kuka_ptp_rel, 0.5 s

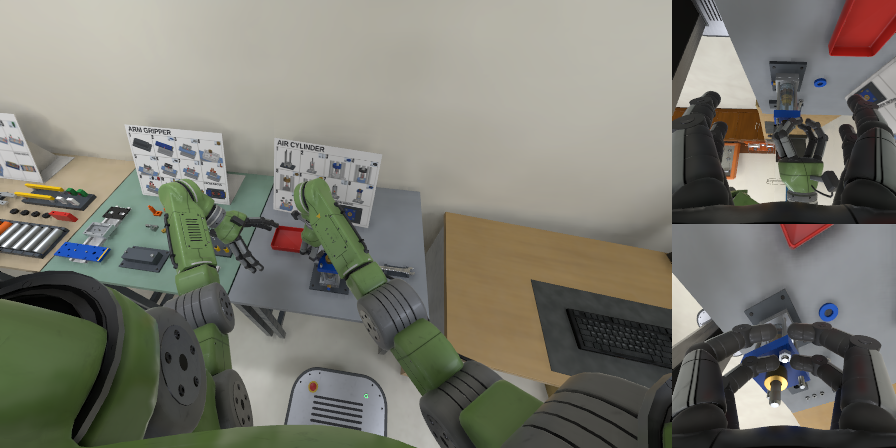R joints -38 14 52 34 137 123 -159, 490 122 151, 0 0 -100, 90 -44 0, 9, tips 18 -13 130, 18 11 130, -18 13 130, -18 -13 130. L joints 34 -11 76 35 142 165 -96, 449 281 201, 0 -65 -76, 100 0 0, 126, tips 18 74 147, 18 -74 147, -18 -74 147, -18 74 147. Torso joints 822. Base. Camera 106 13 839, 58 8 -81, 14 -99 0

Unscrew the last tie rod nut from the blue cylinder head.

R: PTP_REL {A1 0.42, A2 0.69, A3 -1.56, A4 1.27, A5 -0.18, A6 0.62, A7 8.97}
R: GRIP(15.2)
L: PTP_REL {A1 0.02, A2 0.08, A3 -0.06, A4 -0.04, A5 0.01, A6 -0.02, A7 -0.01}
